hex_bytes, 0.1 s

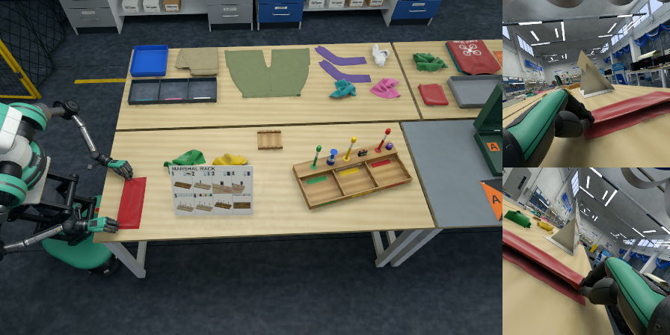R -702 1701 721, 61 79 12, 79 -61 4, 0, tips 16 44 124, 22 51 126, 7 48 126, -12 47 121, -28 49 110. L -695 1703 1004, 54 66 -52, -79 61 -4, 0, tips 13 -47 123, 22 -50 125, 3 -50 127, -12 -47 122, -27 -49 110. Base. Camera 1725, 0 84 53, 100 0 0

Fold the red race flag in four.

8007F27FE800800800FFF80080080080080080080080080080080080080080080080080C800800800800FFF800800800800800800800800800800800800800800800800800800
